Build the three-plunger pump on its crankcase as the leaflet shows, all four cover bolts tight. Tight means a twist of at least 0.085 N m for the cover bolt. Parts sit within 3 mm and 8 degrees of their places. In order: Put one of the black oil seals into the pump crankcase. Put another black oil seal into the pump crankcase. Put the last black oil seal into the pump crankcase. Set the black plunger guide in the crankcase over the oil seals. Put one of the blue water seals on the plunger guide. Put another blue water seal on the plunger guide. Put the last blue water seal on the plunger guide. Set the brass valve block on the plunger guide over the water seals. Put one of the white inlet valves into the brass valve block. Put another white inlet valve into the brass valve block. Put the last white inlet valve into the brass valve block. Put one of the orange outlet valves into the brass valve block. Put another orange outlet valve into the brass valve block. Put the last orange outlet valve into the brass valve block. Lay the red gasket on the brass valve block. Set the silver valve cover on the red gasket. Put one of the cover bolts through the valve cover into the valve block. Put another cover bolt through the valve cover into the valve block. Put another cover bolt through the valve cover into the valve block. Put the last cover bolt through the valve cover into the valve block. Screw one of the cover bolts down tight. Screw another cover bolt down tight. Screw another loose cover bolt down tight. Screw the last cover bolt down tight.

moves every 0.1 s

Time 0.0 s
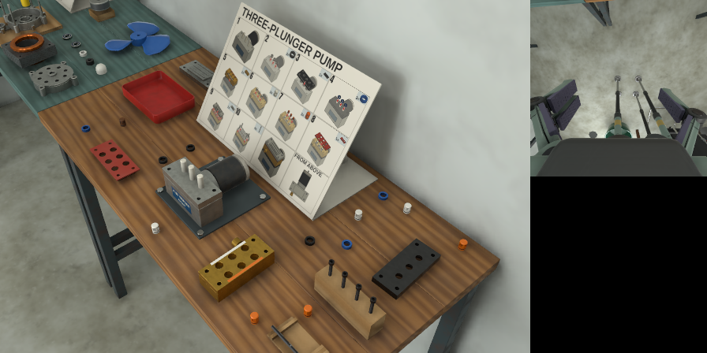C544 R331639473500600500557500418120e247611471

hold
Re502506505
Re507515513
Re510521517
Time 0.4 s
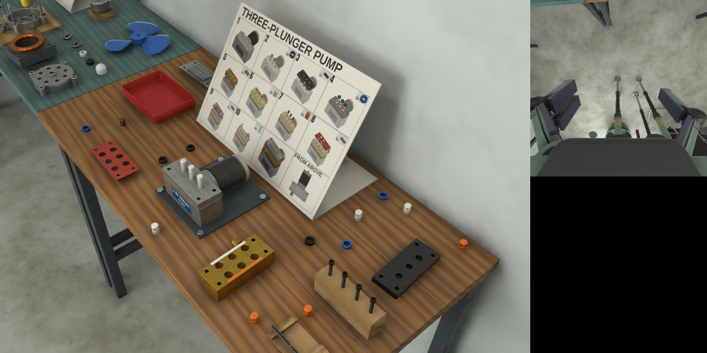C544 R331639473500600500557500418120e248614474

Re509517513
hold
hold
hold
B501499500
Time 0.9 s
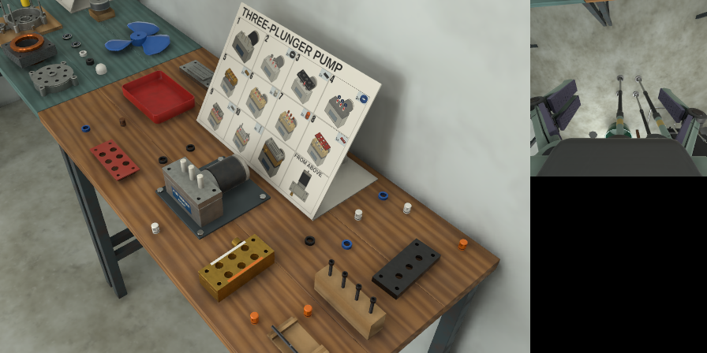C544 R331639473500600500557500418120e251618477

B502496500
B504493500
B507489500
B509485500
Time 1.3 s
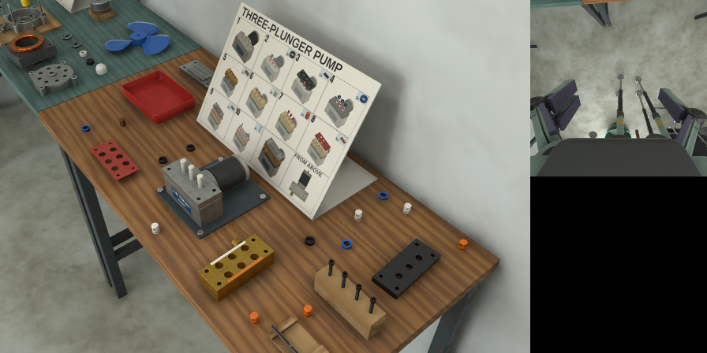C544 R334639471500600500557500418120e254618476

B511482500
B512479500
B514476500
B516473500
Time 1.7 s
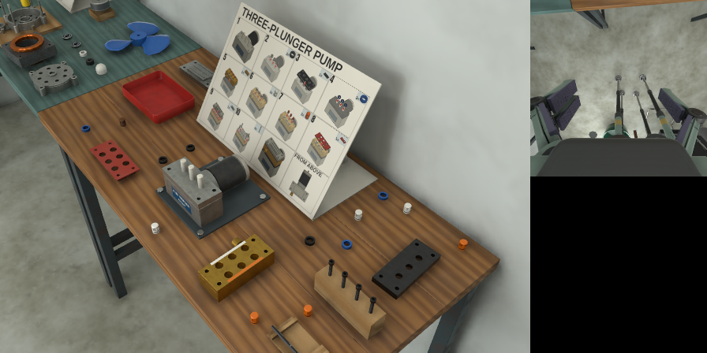C544 R344639467500600500557500418120e263618471

B518470500
B519468500
B521465500
B522463500
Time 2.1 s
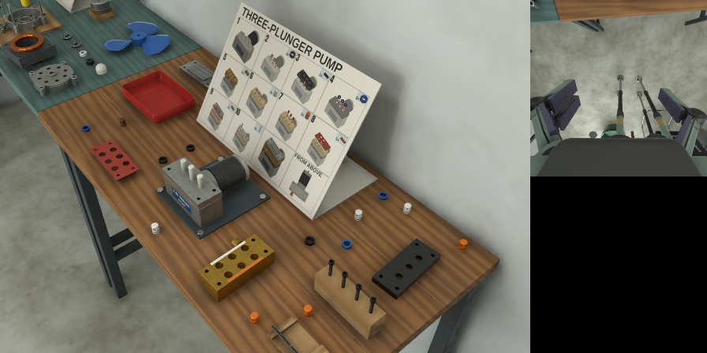C544 R359639460500600500557500418120e278618465

B523461500
B524460500
B525458500
B526456500
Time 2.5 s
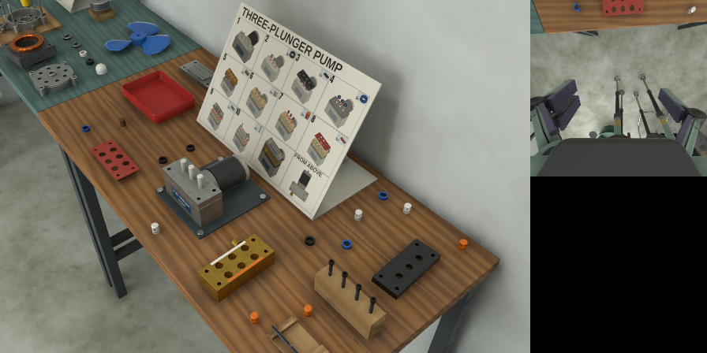C544 R377639452500600500557500418120e296618456

B527455500
B527455500
B527456500
B527455500
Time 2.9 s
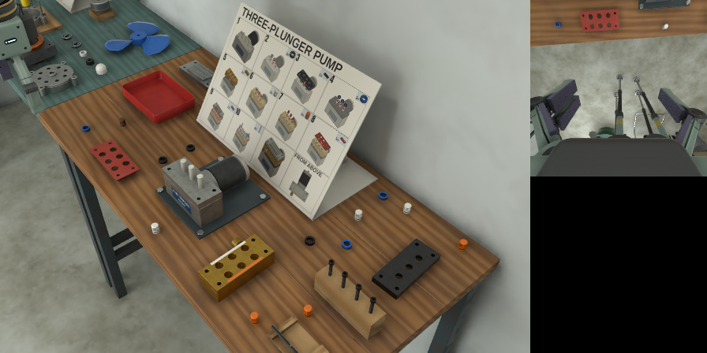C544 R398639442500600500557500418120e317618447

B526456500
B526455500
B526457500
B526457500
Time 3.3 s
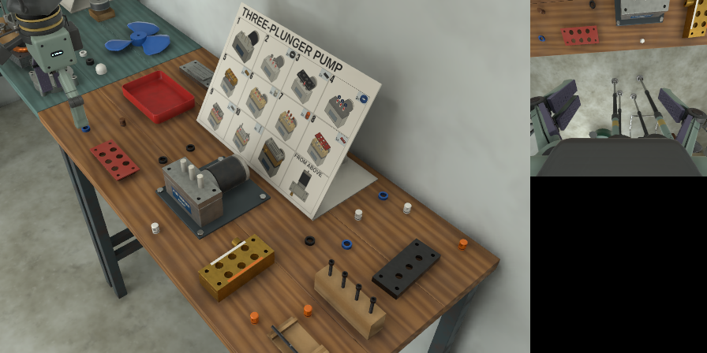C544 R418639433500600500557500418120e338618438

B524460500
B523460500
B523462500
B521465499
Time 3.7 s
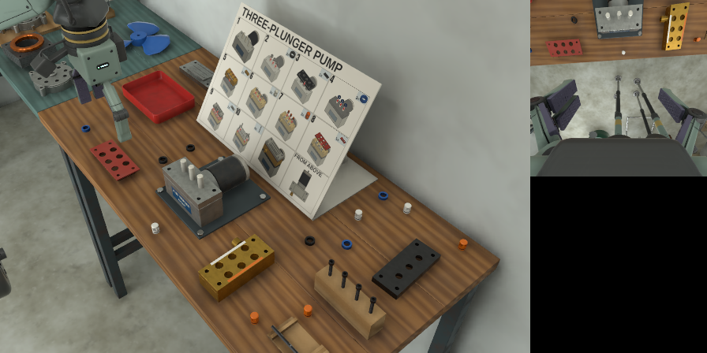C544 R437639425500600500557500418120e356618429

B520467500
B518470500
B517472500
B515475500
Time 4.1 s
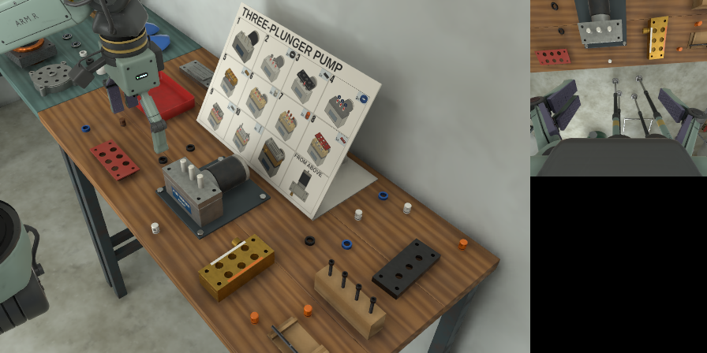C544 R451639418500600500557500418120e370618423

B513478500
B510482500
B509485500
B507488500
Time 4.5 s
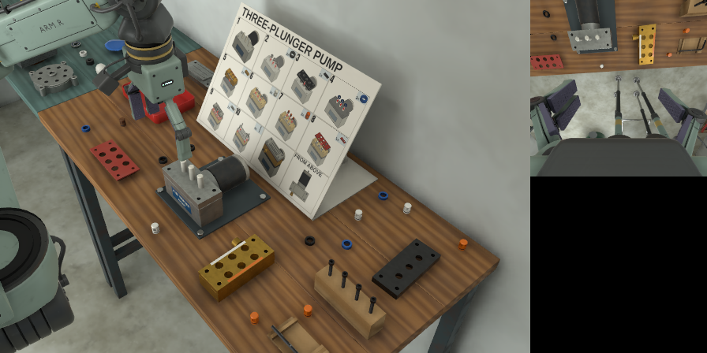C544 R460639414500600500557500418120e379618419

B505492500
B503496500
hold
hold
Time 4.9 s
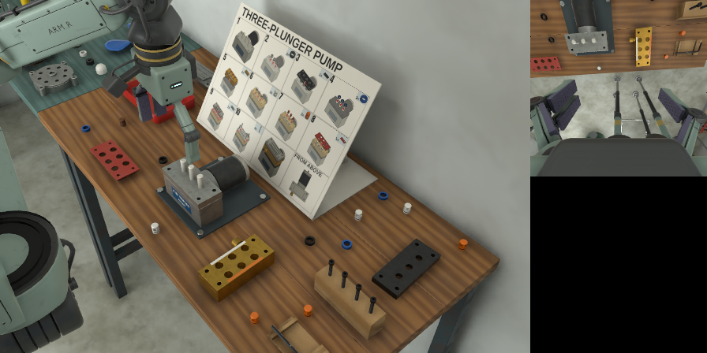C544 R462639413500600500557500418120e382618418

hold
R509508500500505500460e502493498
R519518502500512500460e508494502
R528526503500517500460e518502510
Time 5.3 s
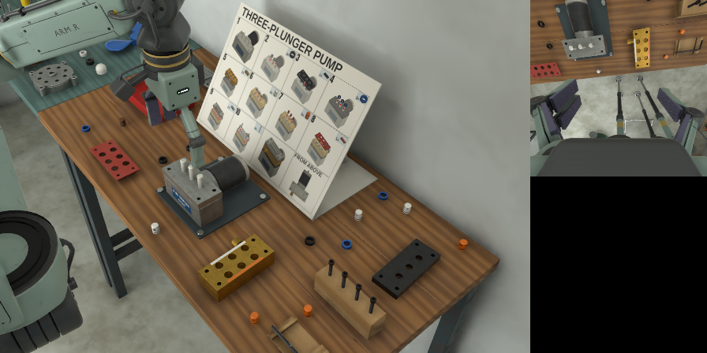C544 R466642414500600500550500414115e383616418

R534531503500521500460e523502512
R537535503500524500460e527505514
R537534504500524499460e530511516
R539535504500524499460e534519519
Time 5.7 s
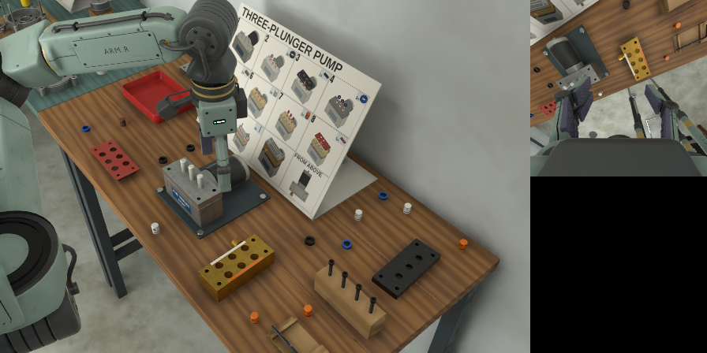C544 R481657415499600499519500402080e395619424

R538535503501523499460e535523518
R537535502501523499461e534523515
R537536503500524499500e534522512
R538536504500524499500e534522510
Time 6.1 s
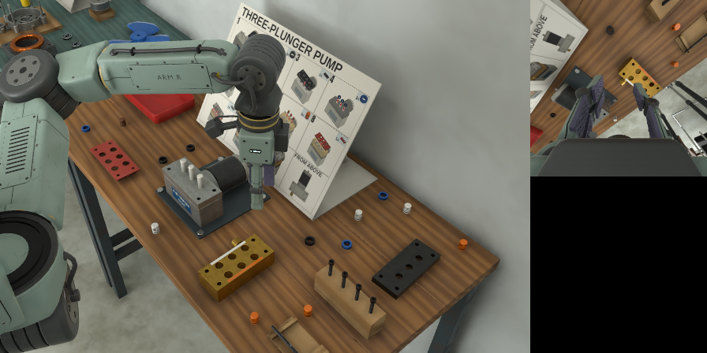C544 R498672417499600499483499401044e411629431

R538535504501523499500e534522508
R537534503501522499500e534519505
R532530503501520499500
R525525502500515499500
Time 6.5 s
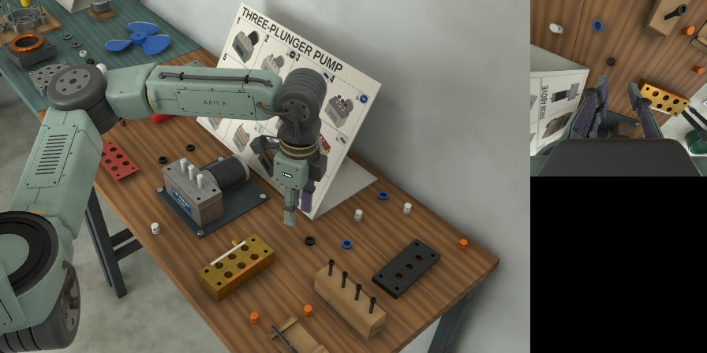C544 R513687418499600500452499412032e425637434

R518520502500509499500
R512516501
R507513501
R504507500
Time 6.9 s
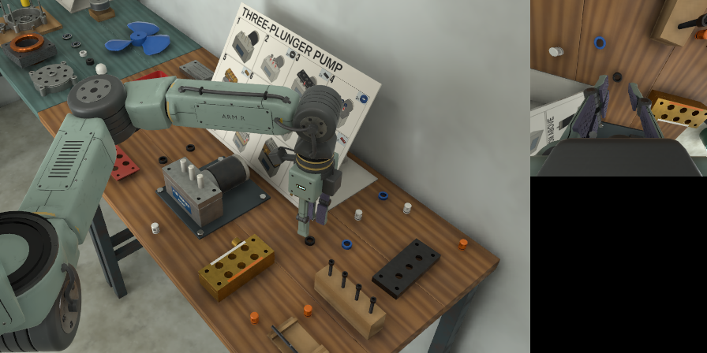C544 R519694419500600500445500416032e430642434

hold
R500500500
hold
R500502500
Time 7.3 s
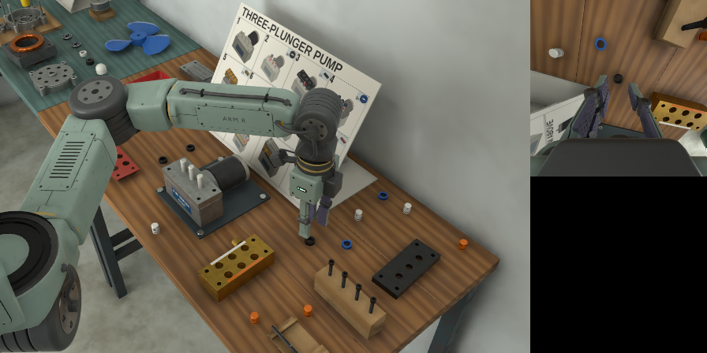C544 R519695419500600500445500416032e430642434

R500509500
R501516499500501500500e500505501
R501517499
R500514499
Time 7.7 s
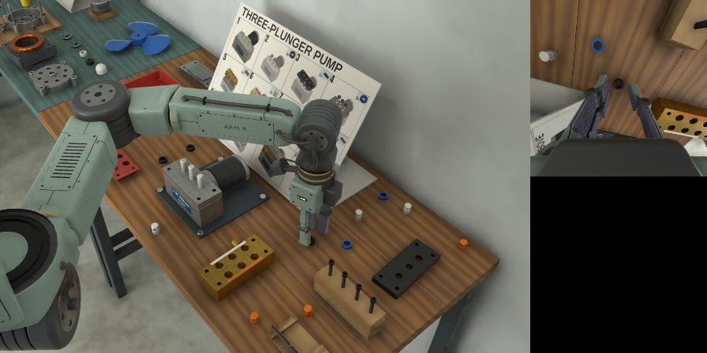C544 R519701419500600500445500417032e431644435

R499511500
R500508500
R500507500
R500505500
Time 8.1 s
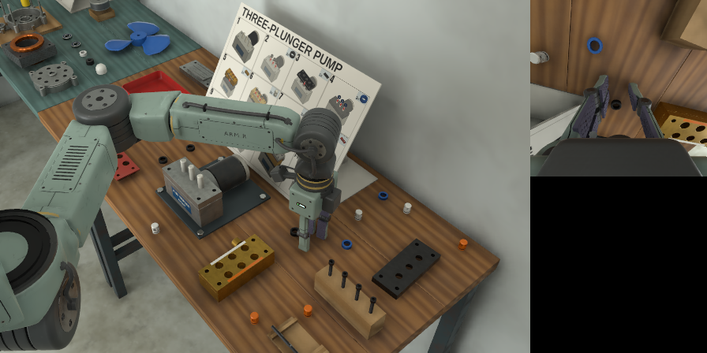C544 R519704419500600500445500417032e430646435

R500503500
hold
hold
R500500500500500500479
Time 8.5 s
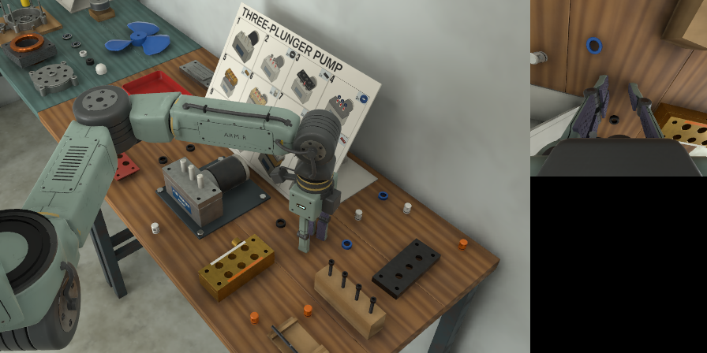C544 R519705419500600500445500417032e430647435

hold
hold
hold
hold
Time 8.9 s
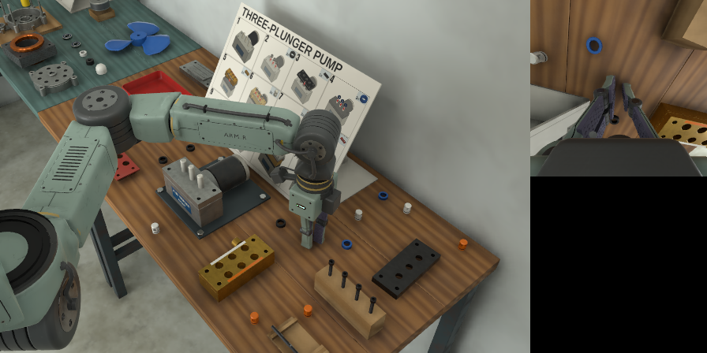C544 R519705419500600500445500417011e430647435

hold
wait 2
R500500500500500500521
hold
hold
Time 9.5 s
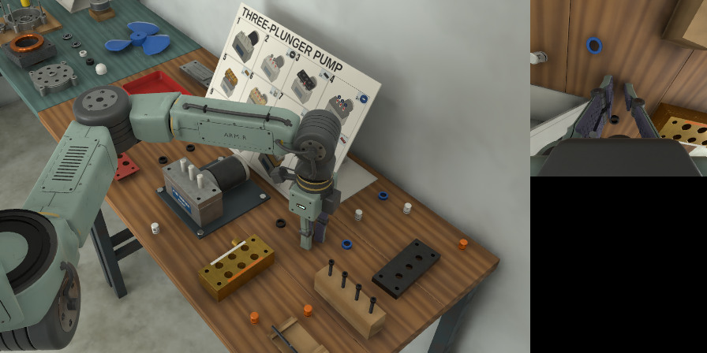C544 R519705419500600500445500417022e430647435

hold
hold
hold
R500495500
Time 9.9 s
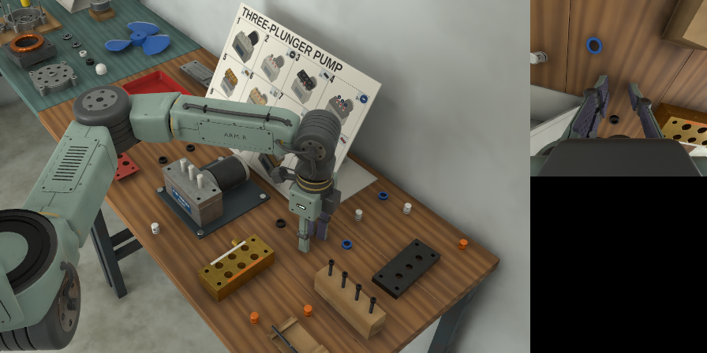C544 R519705419500600500445500417032e430647435

R500487500
R500483500
R500482500
R500485500e500489499
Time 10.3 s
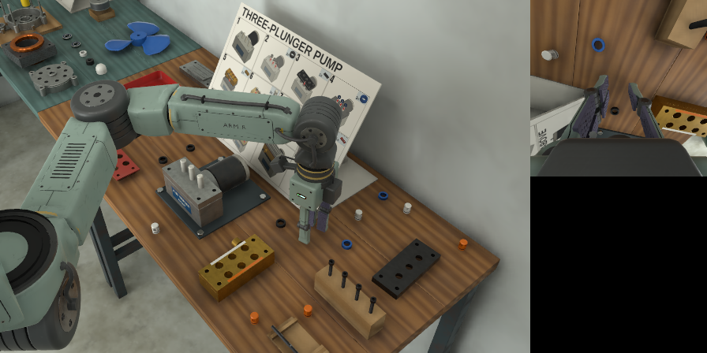C544 R519698419500600500445500417032e430644435

R500488500
R500491500
hold
hold
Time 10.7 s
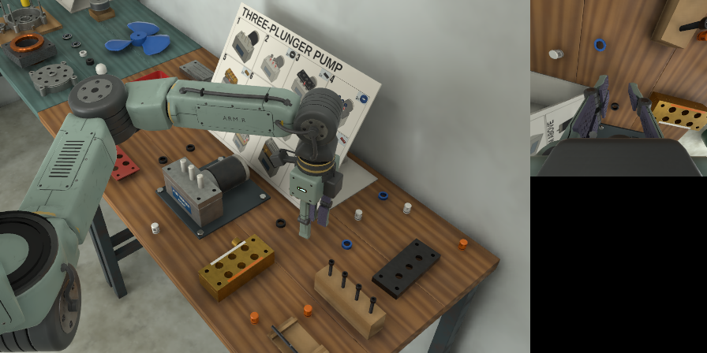C544 R519695419500600500445500417032e430641434

hold
hold
R492502508
R483503516
R476504521
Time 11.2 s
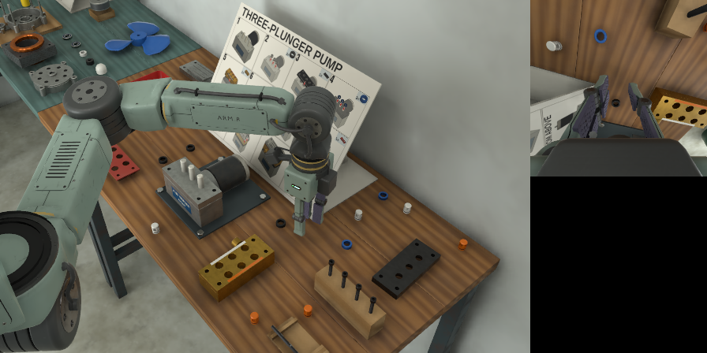C544 R516695422500600500445500417032e426642435

R475505522e474501500
R478508520
R484510514
R492512507
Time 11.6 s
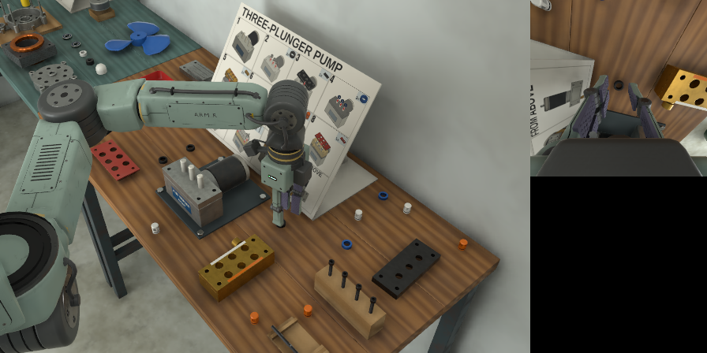C544 R506699430500600500445500417032e416644434

R498513502
R500511500
R500509500
R500506500
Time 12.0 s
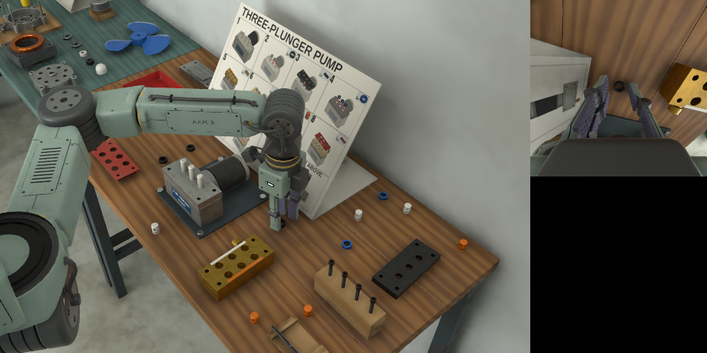C544 R506703431500600500445500417032e416647435

R500505500
hold
hold
R500500500500500500479
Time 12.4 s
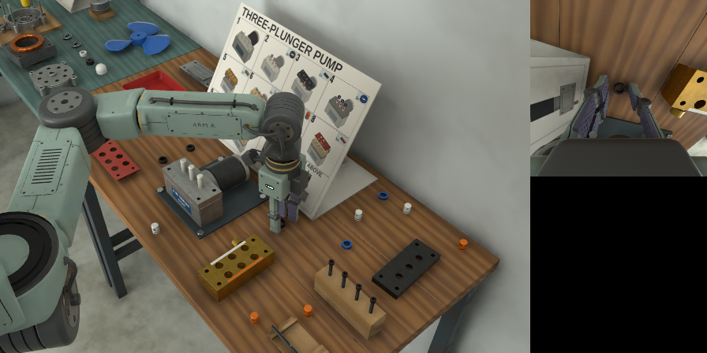C544 R506705431500600500445500417032e415648435

hold
hold
hold
hold
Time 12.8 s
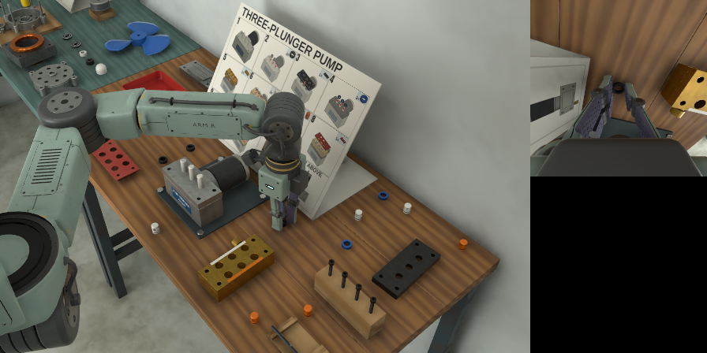C544 R506705431500600500445500417018e416648435

hold
hold
R500500500500500500490
hold
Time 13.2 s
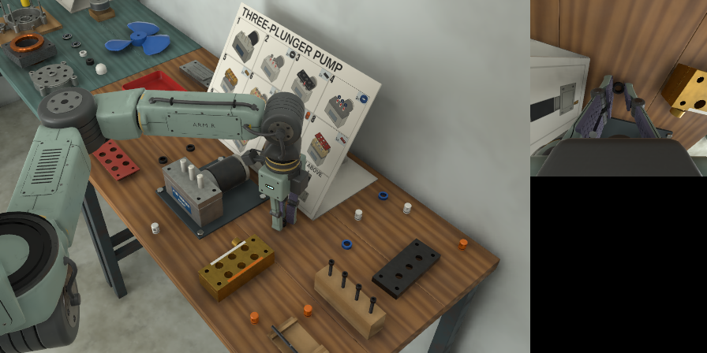C544 R506705431500600500445500417018e416648435

hold
hold
hold
R497487500
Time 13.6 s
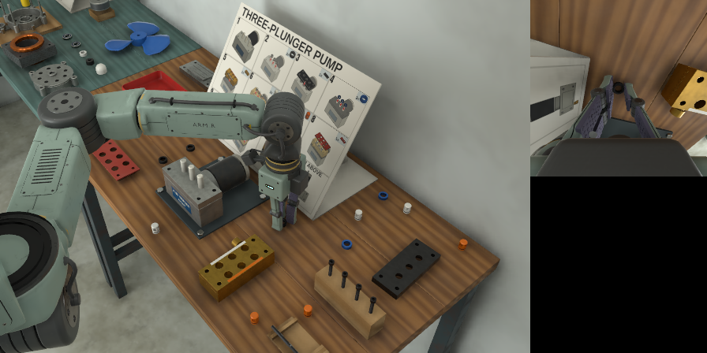C544 R506705431500600500445500417017e416648435

R492474501e493485499
R479466505500502500500e482482497
R467467508500503500500e469483494
R459469509500504500500
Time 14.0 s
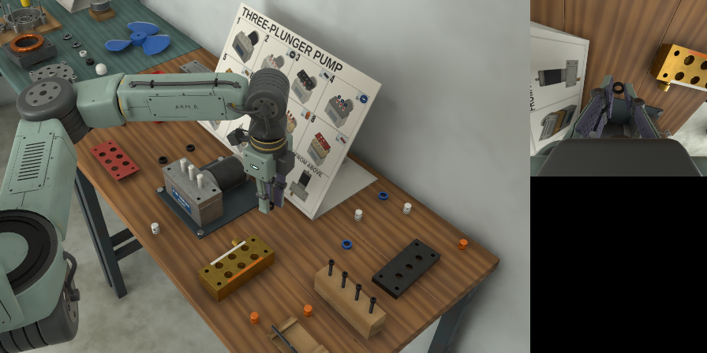C544 R497692432501600500443501418017e407641433

R457470509500504501500
R457472509500504501500e461481486
R457475509499503501500e461474482
R463480508499503501500e468482484
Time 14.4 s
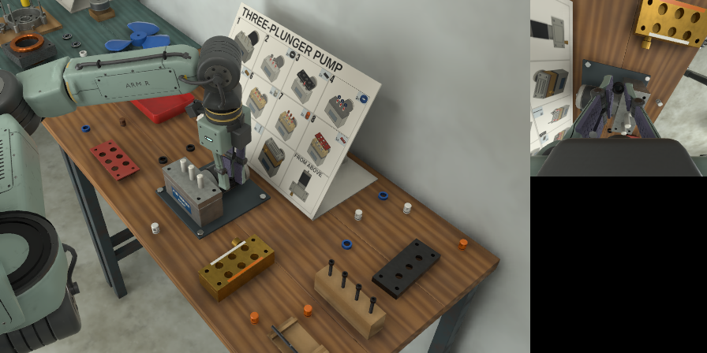C544 R479680436500600501438501421017e390633427

R470485506e474492487
R477490505e481496490
R482494504e485492490
R489500503e491489492
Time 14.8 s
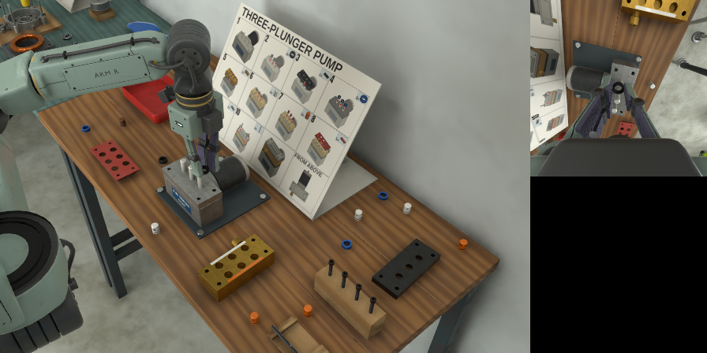C544 R468675438500600500437500422017e381630422

R495505502e494490494
R498505501e497495497
hold
hold
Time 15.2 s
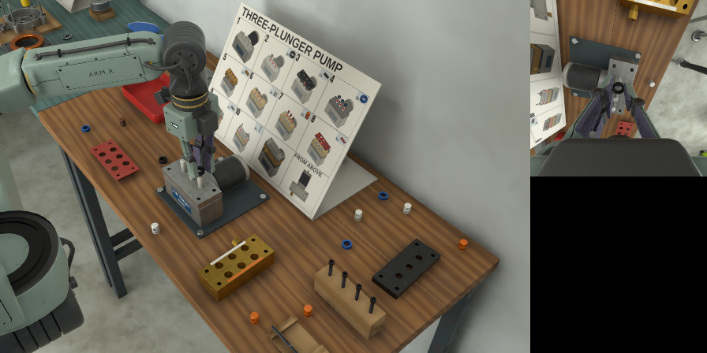C544 R466676439500600500437500422017e379628420

R500503500
R499506500500502500500
R499506500500507500500
R500505500500513500500
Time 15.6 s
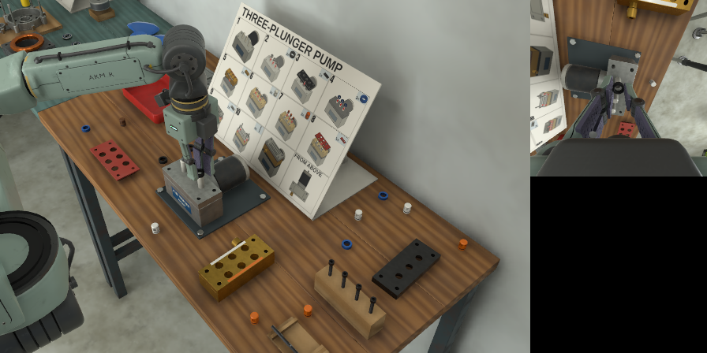C544 R466678439500600500434500425017e379629420

R501504500500516500500
R501504500500517500500e500504501
R500504500500516500500
R500504500500515500500
